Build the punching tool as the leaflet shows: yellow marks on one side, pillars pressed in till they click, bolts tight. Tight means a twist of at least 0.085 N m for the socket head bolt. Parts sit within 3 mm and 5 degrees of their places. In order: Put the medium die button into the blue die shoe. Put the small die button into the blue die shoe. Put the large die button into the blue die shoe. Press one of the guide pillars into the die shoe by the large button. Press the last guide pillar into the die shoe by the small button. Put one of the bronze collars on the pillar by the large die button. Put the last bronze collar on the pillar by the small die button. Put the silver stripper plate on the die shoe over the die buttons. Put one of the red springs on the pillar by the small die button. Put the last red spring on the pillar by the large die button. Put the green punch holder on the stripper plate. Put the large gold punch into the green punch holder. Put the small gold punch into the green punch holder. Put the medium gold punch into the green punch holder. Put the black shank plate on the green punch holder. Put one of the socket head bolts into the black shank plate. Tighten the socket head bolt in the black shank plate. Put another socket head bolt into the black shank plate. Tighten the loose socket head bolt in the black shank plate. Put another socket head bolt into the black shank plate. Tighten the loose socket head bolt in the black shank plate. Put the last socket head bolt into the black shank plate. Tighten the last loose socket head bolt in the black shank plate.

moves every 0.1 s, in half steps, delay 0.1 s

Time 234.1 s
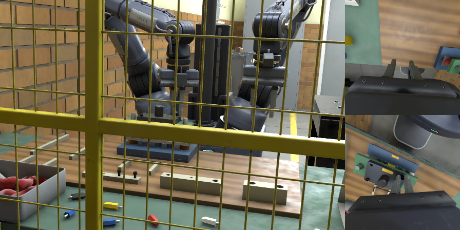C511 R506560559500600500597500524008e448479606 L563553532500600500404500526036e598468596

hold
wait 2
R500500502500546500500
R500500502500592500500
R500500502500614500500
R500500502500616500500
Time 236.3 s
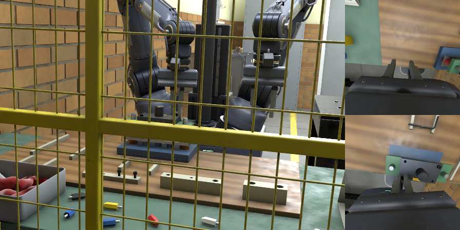C511 R506560559500600500403500525008e467467618 L563553532500600500404500526036e598468596

R500500502500616500500
R500500502500618500500
R500500502500618500500
R500500502500620500500
R500500502500616500500
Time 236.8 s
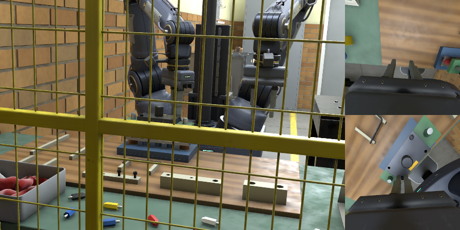C511 R506560559500600500462500593008e472466620 L563553532500600500404500526036e598468596

R500500502500616500500
R500500502500610500514
R500500502500570500507
R500500502500528500500
hold
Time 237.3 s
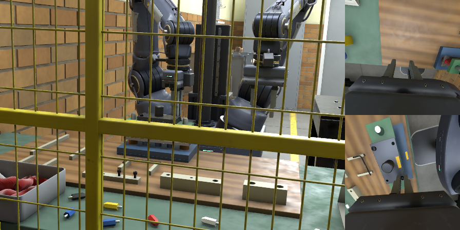C511 R507560559500600500542500591015e477465623 L563553532500600500404500526036e598468596

hold
hold
hold
hold
R498498502500454500500
R498498502500408500500
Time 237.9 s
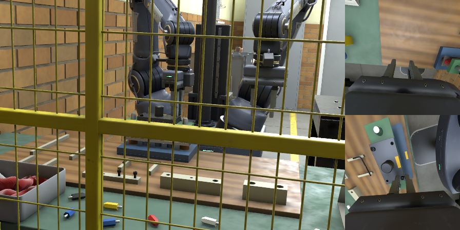C511 R507560559500600500534500594015e477465622 L563553532500600500404500526036e598468596

R498498502500384500500
R500500502498382500500
R500500502498382500500
R500498502500382500500
R498498502500386500500
